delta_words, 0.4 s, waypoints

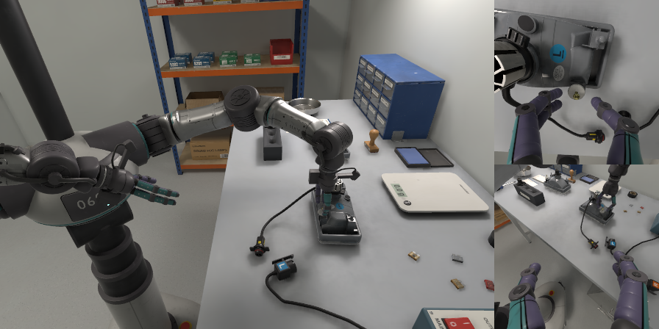R -174 312 414, 66 61 44, 63 -12 -77, 81, tips 0 -47 96, 8 45 97, -8 45 97. L 154 443 498, -1 100 0, -5 0 -100, 31, tips 0 22 96, 8 -21 96, -8 -21 97. Camera 528, -3 54 84, 100 5 0

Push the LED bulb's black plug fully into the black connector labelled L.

R right 43 down 25 near 8 tipaway 2 cw 4 tipleft 1 close 11t500505500i500496500m500496500 L left 25 up 12 near 6 ccw 14 open 17t500509500i500491500m500491500
